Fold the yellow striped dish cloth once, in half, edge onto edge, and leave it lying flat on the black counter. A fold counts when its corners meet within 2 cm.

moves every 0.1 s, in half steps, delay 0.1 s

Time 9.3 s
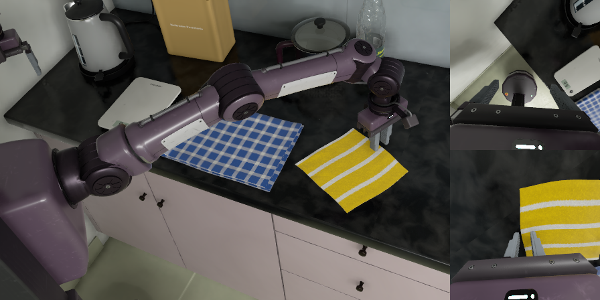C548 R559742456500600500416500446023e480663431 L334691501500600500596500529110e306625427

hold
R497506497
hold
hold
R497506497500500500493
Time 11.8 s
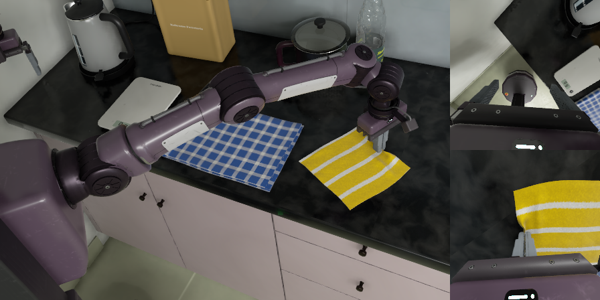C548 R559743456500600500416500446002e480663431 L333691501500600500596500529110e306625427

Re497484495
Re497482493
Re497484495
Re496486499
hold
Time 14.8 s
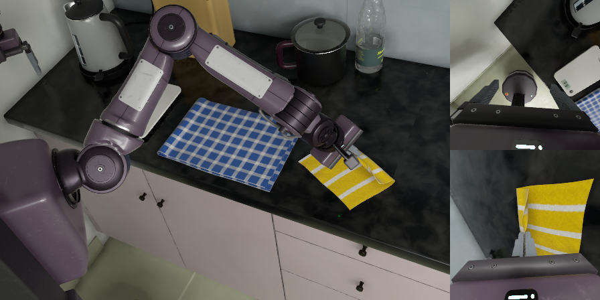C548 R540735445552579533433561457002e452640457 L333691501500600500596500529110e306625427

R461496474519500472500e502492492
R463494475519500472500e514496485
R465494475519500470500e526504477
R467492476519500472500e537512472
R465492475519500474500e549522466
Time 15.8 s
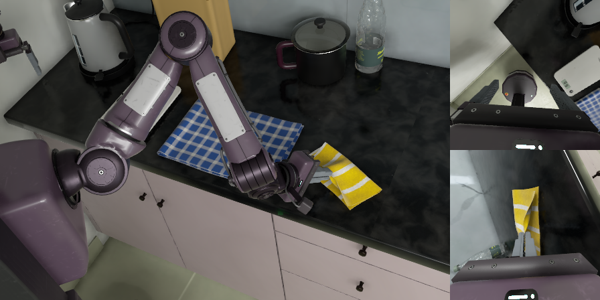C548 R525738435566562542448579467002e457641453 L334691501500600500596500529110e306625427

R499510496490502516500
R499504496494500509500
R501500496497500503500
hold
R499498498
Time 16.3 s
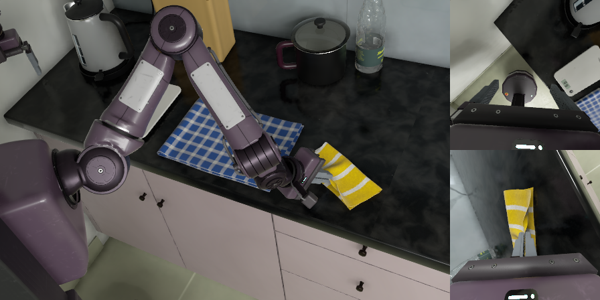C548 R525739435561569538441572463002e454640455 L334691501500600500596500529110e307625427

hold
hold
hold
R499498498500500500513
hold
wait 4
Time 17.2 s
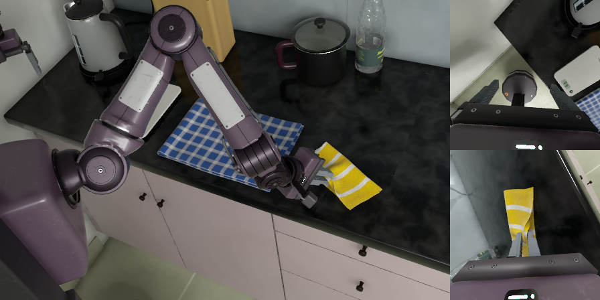C548 R525739435561569538441572463015e454640455 L334691501500600500596500529110e307625427

R499498498499500504500
R499500498496500509500
R500500498490500516500
R500500500486500523500
R500500500483500527500
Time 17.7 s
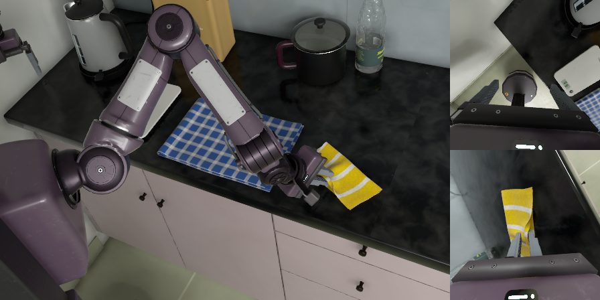C548 R525740435555577534435564460015e451639457 L334691501500600500596500529110e307625427

R500502498481500528500e488508518
R500502498481500530500
R499504498481500530500
R497504495481500528500
R495504495483500529500
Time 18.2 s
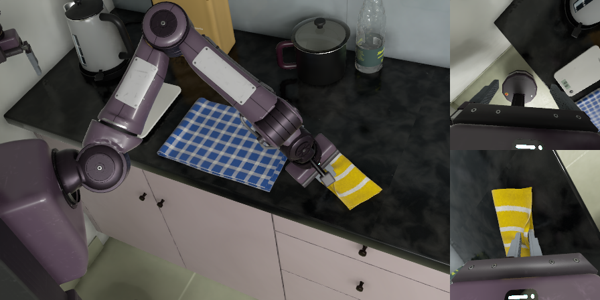C548 R525741435530593519421536451015e451641459 L334691501500600500596500529110e306625427

R492504492486500525500
R484502488490500516500e505512503
R475490484494500507500
R472474481
R479452485499498504538
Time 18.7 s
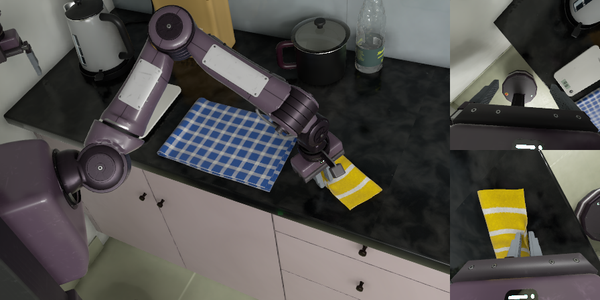C548 R521740433515598509416517448015e450642460 L334691501500600500596500529110e307625427

R493430494495498511500
R508416502491498514540e497478485
R513412505490500516540e505478477
R513424505491500514540e511478470
R508446502493498511540e511478470
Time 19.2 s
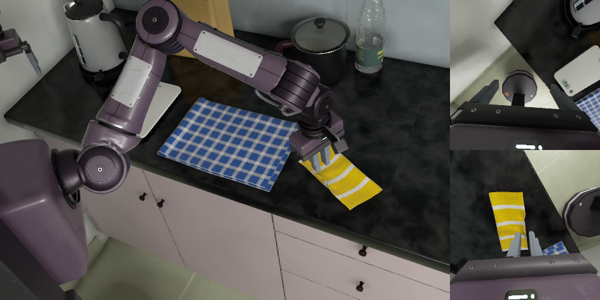C548 R521720433504600502416505447031e449635455 L334691501500600500596500529110e307625427

R504468499496498507540e508482475
R500486498500500502540
R500496500500500500540
R498498500500500500529
R499500498
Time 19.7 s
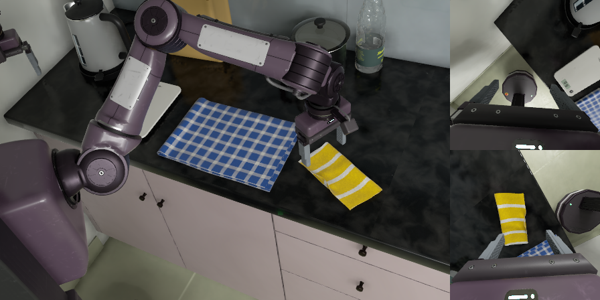C548 R522714433500600500416500446103e450632451 L334691501500600500596500529110e306625427

hold
hold
hold
R500500498
hold
hold
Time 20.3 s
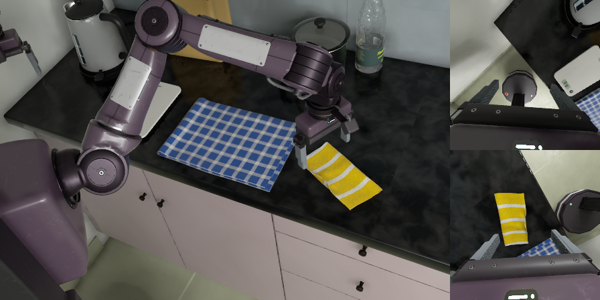C548 R523715433500600500416500446110e450632451 L334691501500600500596500529110e306625427

hold
hold
hold
hold
hold
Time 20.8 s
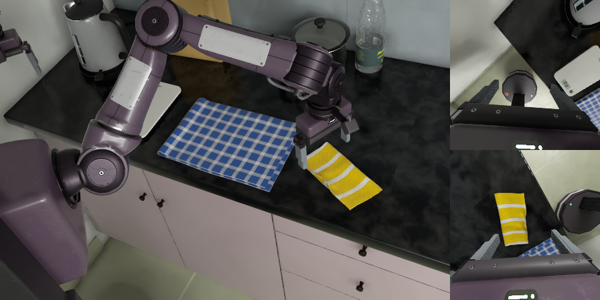C548 R523715433500600500416500446110e450632451 L334691501500600500596500529110e306625427

hold
hold
hold
hold
hold
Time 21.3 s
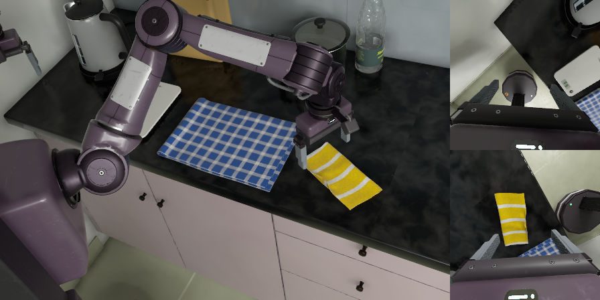C548 R523715433500600500416500446110e450632451 L334691501500600500596500529110e306625427

done
